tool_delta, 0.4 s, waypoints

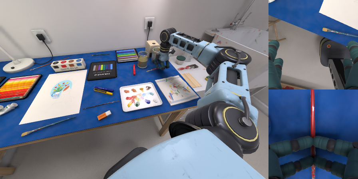R 189 400 554, 0 100 0, 42 -1 -91, 0, tips 19 -7 108, 19 6 108, -19 7 108, -19 -7 108. L -503 209 78, 0 100 0, 83 0 56, 112, tips 19 66 131, 19 -66 131, -19 -66 131, -19 66 131. Base. Head -34 49. Camera 413, 0 75 66, 100 0 0

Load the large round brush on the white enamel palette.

R500501488500500500500t500502500i500499499m500498498r500501499 L500500500500500500500
